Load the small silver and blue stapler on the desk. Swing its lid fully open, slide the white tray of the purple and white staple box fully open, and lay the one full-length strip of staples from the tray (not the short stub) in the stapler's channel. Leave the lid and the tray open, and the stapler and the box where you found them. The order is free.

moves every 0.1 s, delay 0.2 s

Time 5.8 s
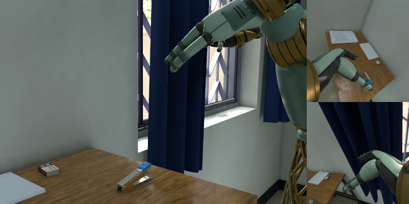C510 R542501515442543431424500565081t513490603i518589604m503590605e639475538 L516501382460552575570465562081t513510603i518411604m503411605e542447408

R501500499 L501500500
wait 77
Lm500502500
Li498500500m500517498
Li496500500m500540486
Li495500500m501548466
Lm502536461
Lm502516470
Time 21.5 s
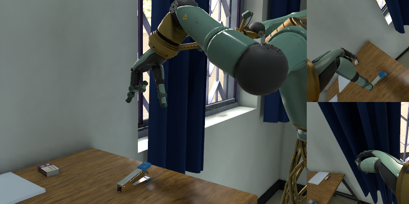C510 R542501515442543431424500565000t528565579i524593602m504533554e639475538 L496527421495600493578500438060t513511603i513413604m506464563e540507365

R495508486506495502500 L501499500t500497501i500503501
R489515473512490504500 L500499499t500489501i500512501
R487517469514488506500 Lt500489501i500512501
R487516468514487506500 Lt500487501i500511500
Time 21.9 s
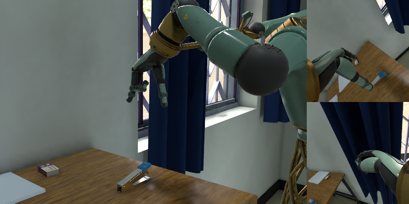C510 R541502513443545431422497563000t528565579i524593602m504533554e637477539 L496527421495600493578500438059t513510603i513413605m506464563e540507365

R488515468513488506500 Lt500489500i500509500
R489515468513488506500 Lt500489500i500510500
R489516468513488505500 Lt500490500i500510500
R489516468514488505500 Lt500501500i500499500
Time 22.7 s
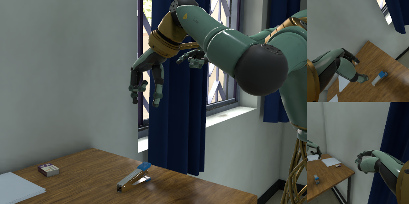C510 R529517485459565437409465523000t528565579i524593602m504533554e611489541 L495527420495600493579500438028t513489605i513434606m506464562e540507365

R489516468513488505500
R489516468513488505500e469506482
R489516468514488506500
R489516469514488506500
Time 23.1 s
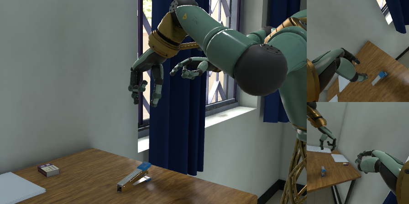C510 R524525471465575444410456497000t528565579i524593602m504533554e597490535 L495527420495600493579500438023t513485605i513437606m506463563e540507365

R489516469514488505500
R489516469513489505500
R489516469513489505500
R489516469514488505500
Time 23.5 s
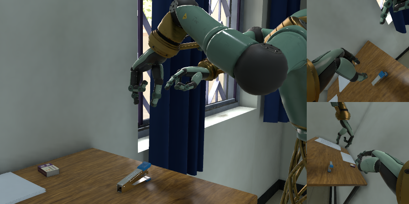C510 R519531459467582453416452474000t528565579i524593602m504533554e584491525 L495527420495600493579500438022t513485604i513437606m506464563e540507365

R488516469514488506500
R489515471513489506500
R495509482508493503500
hold
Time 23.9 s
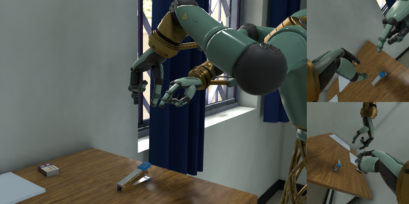C510 R512540443468589466428454447000t528565579i524593602m504533554e575490509 L495527420495600493579500438022t513485604i513437606m506464563e540507365

R502499501
hold
hold
R501500500
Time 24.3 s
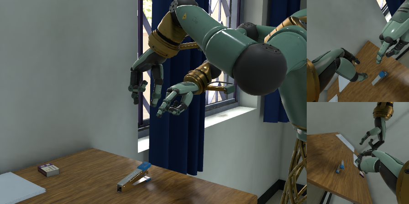C510 R511542438468590471433456440000t528565579i524593602m504533554e573489503 L495527420495600493579500438022t513485604i513437606m506464563e539507365

R501502500e499504497 L501501499e500503500
R502507500e499509498 L502507499e499508500
R502514501e499516498 L502514500e499514500
R502520501e499521498 L502520501e500520500
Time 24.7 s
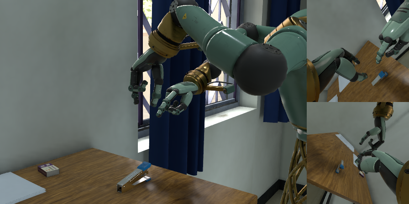C510 R511543438468590471433456440000t528565579i524593602m504533554e572490503 L495527420495600493578500438022t513485604i513437606m506464563e540507365

R502526501e498526498 L501525501e501522500
R502524500e499524497 L501524500e502521499
R502521500e499522497 L502521500e501520499
R502519500e499521497 L502519500e499520500
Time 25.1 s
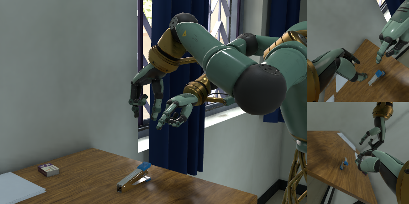C510 R511551438468590470433456440000t528565579i524593602m504533554e572499504 L495536420495600493579500438022t513485604i513437606m506464563e540515365

R502520500e499521497 L502520500e499521500
R502521501e499522497 L502521500e499522500
R501523501e499524498 L502522501e500522500
R501520500e499521497 L501520501e500520500
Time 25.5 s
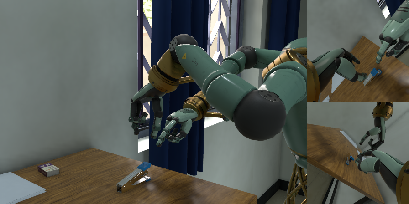C510 R511559438468590470433456440000t528565579i524593602m504533554e572508503 L495544420495600493579500438022t513485604i513437606m506464563e540525365

R502514500e499515497 L501514500e498518501
R502508500e500509497 L502507500e497512501
hold
hold
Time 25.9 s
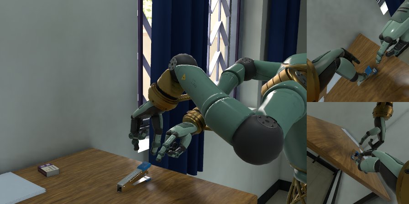C510 R511569438468590470433456440000t528565579i524593602m504533554e572516503 L495554420495600493579500438022t513485604i513437606m506464563e540533365

hold
R502500501
hold
R500500500500497501500 L501501500500495501500
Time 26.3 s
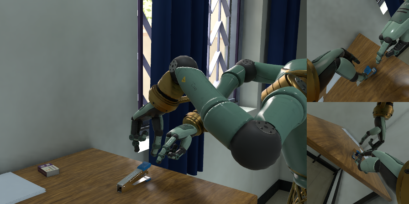C510 R511570438468590470433456440000t528565579i524593602m504533554e573517503 L496554420495600493579500438022t513485604i513437606m506464563e539535365

R498501499500494501500 L501501500501487501500
R496501499500491500500 L502501500501483501500
R495501500501490500500 L502501500501482501500
R496501500500490500500 L501501500501481501500
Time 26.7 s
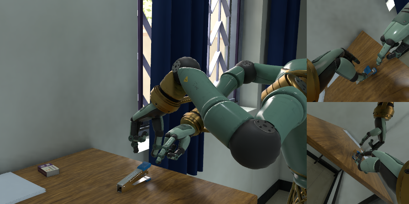C510 R510570438469590469436456437000t528565579i524593602m504533554e572518503 L495554420495600493584501446022t513485604i513437606m506464563e539534365

R496500499500491500500 L501500500501481502500t500499500
R496500499500491500500 L502500500500481502500
R496500499500490501500 L502501500501481501500
R497498496499490501500e497523488 L502501500501483501500e494494503
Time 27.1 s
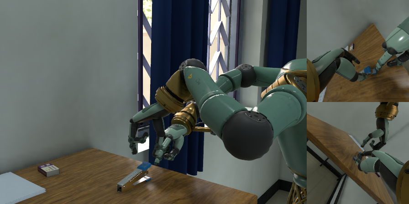C510 R507570438474590465446456428000t528565579i524593602m504533554e571521500 L495555420495600494596503471022t513485604i513437606m506464563e537531367

R498500497499493501500e498531490 L501501500500486501500
R499503503501497500500e502527494 L501500501500487501500
R501502503501499500500e503523495 L502500501501486501500
R502500503e502517496 L502500500501484501500
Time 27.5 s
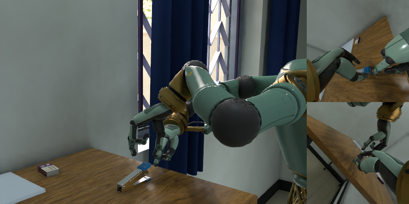C510 R505570436479589461457455421000t528565579i524593602m504533554e570529496 L495555420495600493600505499021t513484604i513437606m506464563e533527369

L502500500500486501500
hold
R503500500 L501500500
hold
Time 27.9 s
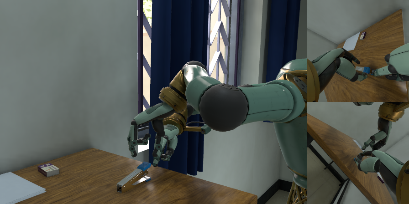C510 R505571437479590461457456421000t528565579i524593602m504533554e571536496 L495556420495600493598507519021t513484604i513437606m506464563e529522373

hold
hold
R503500500501503500500 L502500501500508500500i500501500
R505500499500506500500 L502500501500516499500
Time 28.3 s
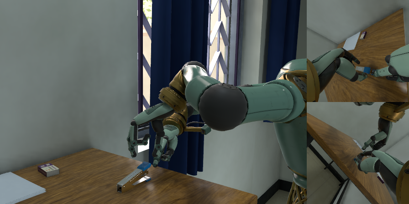C510 R505571437479590461457456421000t528565579i524593602m504533554e571536496 L495556420495600493598507519021t513484604i513437606m506464563e529522373

R505500498500507500500 L502500500499519499500
R505500498500508500500 L502500500499519499500
R505500498500508500500 L501500500500519499500
R505500499500507500500 L501501500500519499500
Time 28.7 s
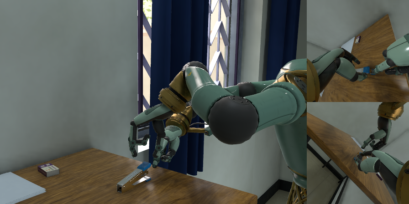C510 R505571437476590464450457425000t528565579i524593602m504533554e572534499 L496556420495600493600505497021t513484604i513438606m506464563e532526370

R505500498500507500500 L502501501499519499500
R505500498500507500500 L502500501499519499500
R505500497500507500500 L502500500499518499500
R505500497499507501500 L501500500499518499500
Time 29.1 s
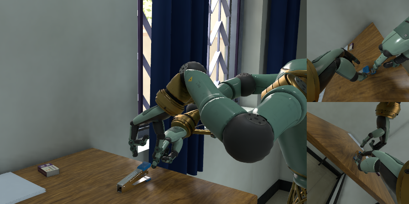C510 R506571436472590467442457431000t528565579i524593602m504533554e571528501 L496556420495600493595503468021t513484604i513438606m506464563e537532367

R505500497498506501500e499484489 L501500500499519499500
R504501499500507500500e499491491 L502500500499518499500
R503501501e499496494 L502500500500511500500
R502501502501502500500e500500498
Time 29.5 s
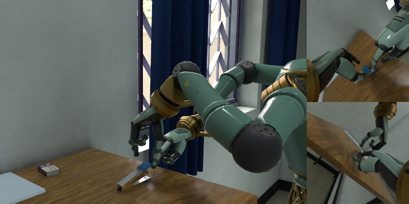C510 R507572435468589468436455438000t528565579i524593602m504533554e571518497 L495557420495600494582501443021t513484604i513438606m506464563e540536365

R502500501e499504499 L501500501500500500500
hold
hold
hold
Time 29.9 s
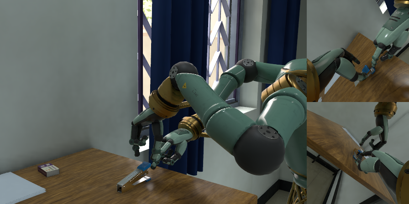C510 R507572435467590471434456439000t528565579i524593602m504533554e571517497 L495557421494600494578501438021t513484604i513438606m506464563e541536365

hold
Re500506502
hold
Re500508503
hold
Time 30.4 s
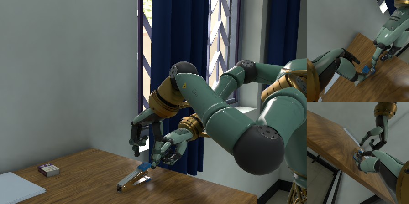C510 R507572435467590471434456440000t528565579i524593602m504533554e571517497 L495557420494600494578501438021t513484604i513438606m506464563e540536365

R502500500500500500500e500506501
Re500508502
hold
R500501500e498508497 L502501500t500499500
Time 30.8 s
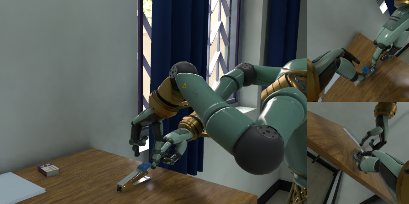C510 R508572435468590470433456440000t528565579i524593602m504533554e571520499 L495557420494600494578501438021t513484604i513438606m506464563e540536365

R497504497e497510492 L502505499
R495506494e496510487 L502509499
R495506494e497511488 L502509500e503503499
R497505496e499513492 L501508500e503500498
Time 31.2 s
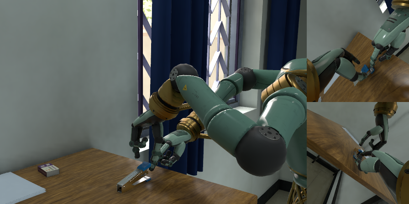C510 R507573435468590470433456440000t528565579i524593602m504533554e571523499 L496558420494600494578501438020t513483604i513438606m506464563e541537365

R500505498e499510494 L501508500
R502505500e500508497 L502506501
Re500504498
Ri500499500
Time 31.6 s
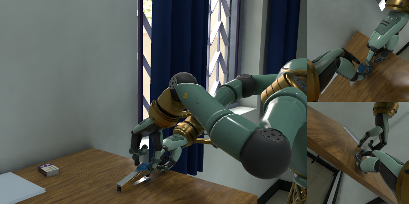C510 R504576433468590470434456439000t528565579i524593602m504533554e570528496 L495562420494600494578500438020t513483604i513438606m506464563e543537364

L501500500
Ri500498501
hold
hold
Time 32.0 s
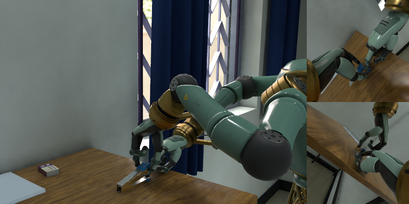C510 R504576433467590470434456440000t528565579i524593601m504533554e571529497 L496563420494600494578501438020t513483604i513438606m506464563e543538364

R505501500
R506501500i499498501
R505500500i499497501
hold
Ri500497501
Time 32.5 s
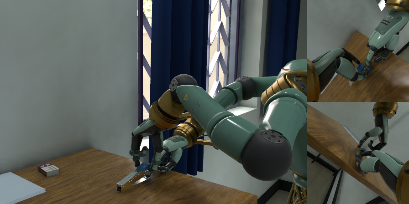C510 R505576433467590470434456440000t528565579i524594601m504533554e571530498 L496563420494600494578501438020t513483604i513438606m506464563e543538364

Ri500497501
hold
Lt500495500i500507500
Ri500497501
Li500507500
Ri501496501 Lt499496500i500507500
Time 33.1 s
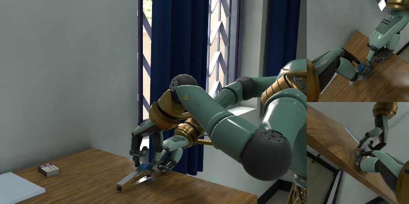C510 R505576433467590470434456440000t528565579i524593602m504533554e571530498 L496563420494600494578501438020t513483604i513438606m506464563e543538364

Lt499496500i500507500
Lt499496500
Lt500496500i500501499
Lt500497499i501507498m500500499
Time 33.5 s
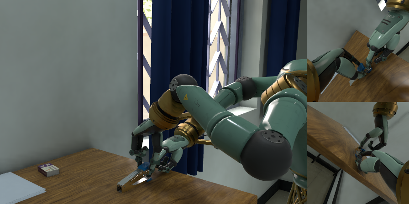C510 R505576433467590470434456440000t528565579i525592602m504533554e571530498 L496563420494600494578501438009t513477605i513447606m506464563e543538364

Ri499497501 Lt501493498i502511497m500500498
Lt501491497i502514496m500500497
Li502512496
Lt501490497i502512496m500500497
hold
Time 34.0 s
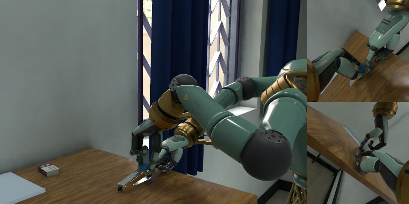C510 R505576433467590470434456440000t528565579i525592602m504533554e571530498 L496563420494600494578501438007t513476605i513449606m506463561e543538364

Ri499497502 Lm500500497
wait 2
Ri499498501 Lm500500497
Ri498496501
hold
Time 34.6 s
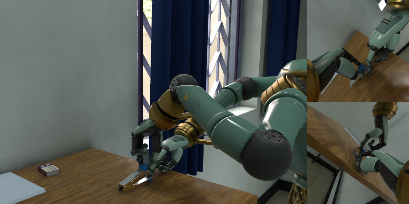C510 R505576433467590470434456440000t528565579i525592602m504533554e571530498 L496563420494600494578501438007t513476604i513450606m506463557e543538364

Lm500500498
Ri499497501
L501497499
Ri499498501 L499491497501500499500
L497485495
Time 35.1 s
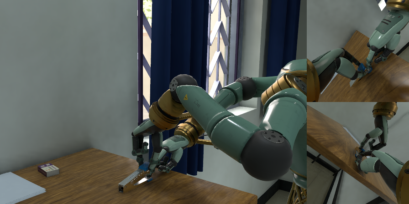C510 R505576433467590470434456440000t528565579i524592602m504533554e571530498 L496563420494600494578501438007t513476604i513450606m506463553e543538364

L495481493502500499500
Ri499497500 L493481490502500499500
Ri499498500 L491481487
Ri499497500 L489483484
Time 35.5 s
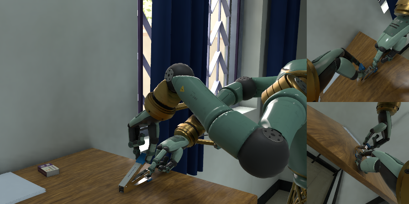C510 R505576433467590470434456440000t528565579i524593602m504533554e571530498 L493556418496600497578501438007t513476604i513450606m506463553e542537364

Ri499497501 L487486482
Ri499496501 L486490481
L485494480
Ri500496502 L485498480
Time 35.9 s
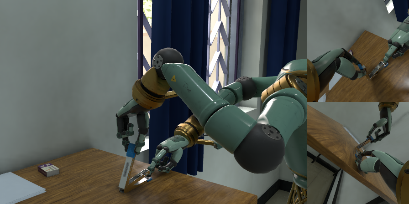C510 R505576433467590470434456440000t528565579i524592601m504533554e571530498 L488550410497600497578501438007t513477604i513450606m506463553e540536365

Ri500496502 L485502481
L486505481
Ri500497501 L486509481
L487513483497500502500
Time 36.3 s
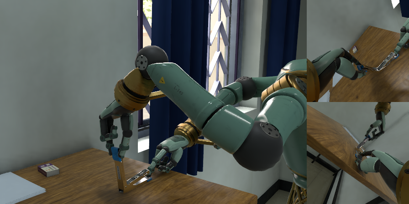C510 R505576433467590470434456440000t528565579i524592602m504533554e571530498 L481550401497600497578501438007t513477604i513450606m506463553e540535365

L489517485495500503500
L492519487495499504500
L494521490495499504500
L496521493495500504500
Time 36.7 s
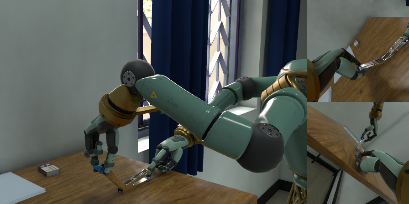C510 R505576433467590470434456440000t528565579i524592602m504533554e571530498 L475556394495600493578500438007t513477604i513450606m506463553e540535365

L498520496496500504500
L499517498497500503500
L501514499497500502500
Ri500497502 L502510500498500502500
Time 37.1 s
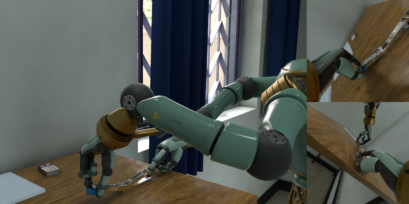C510 R505576433467590470434456440000t528565579i524592602m504533554e571530498 L472565391489599487579500438007t513477604i513450606m506463553e543538364

hold
hold
hold
R503499500i500495501 L501499500
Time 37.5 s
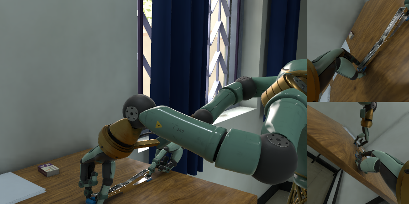C510 R505576433467590470434456440000t528565579i524593602m504533554e571530498 L472569391487598484579500438007t513477604i513450606m506463553e545539363

R504497501 L501498500t501480493i503520492m500499501
R505496502 Lt503468486i506531483
R506496504i500499500 Lt503471488i504528485
R508494507i500502499 Lt501490497i500512495m500500499
R509492510i500504499 L502499501t502502500i499498500m500501499
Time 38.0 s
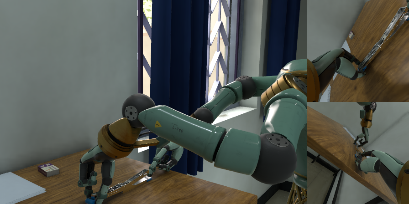C510 R505575433467590470434456440000t528565579i524589603m504533554e571530499 L472568391487598485579500438007t513476604i516451606m506463554e544539364

R508489514 Lt502503500i499497500
R505485518 Lt502504500i499496500
R502484520 L502499500t501504500i499496500
R501485519 L502497500t500510500i499487499m500500504
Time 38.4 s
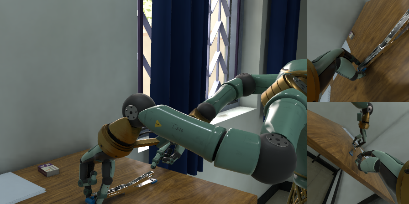C510 R507571438467590471434456440000t528565579i524592602m504533554e572527505 L472568391487598485579500438010t512478604i514449606m506463553e544539363

R501490512 L501489501t499507500i499489499m500500505
R502495505 L499480503t500503500m499499506
L495475509i500497500m499500505
L492475513m500500504
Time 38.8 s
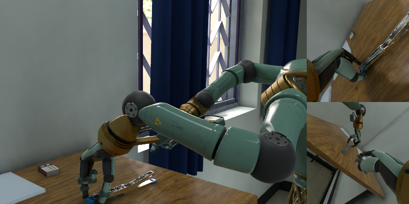C510 R507565445467590471434456440000t528565579i524592602m504533554e574517508 L472567391487598485579500438019t513484604i513442606m506464555e544538364

L495484509t500499500
L499494503m500500502
hold
hold
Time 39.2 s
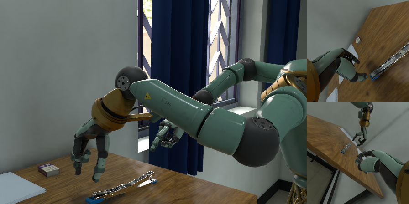C510 R507565446467590470434456440000t528565579i524592602m504533554e574516508 L469557395487598484579500438023t513485604i513436605m505463561e539533366

hold
L502500501
Lt500501501i500499501
Lt500506501i501493501m500499509
Lt500515501i504486501m499490527
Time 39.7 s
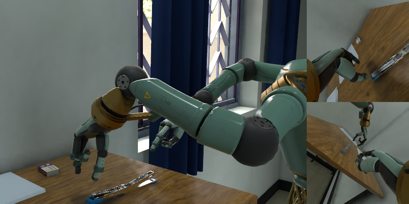C510 R507565446467590471434456439000t528565579i524592602m504533554e574517508 L469557395487598485579500438023t513485604i513436605m505463562e538533366

Lt500521499i505479499m499465540
Lt500520498i505481498m500454534
Li504488498m501457517
Lm502474503
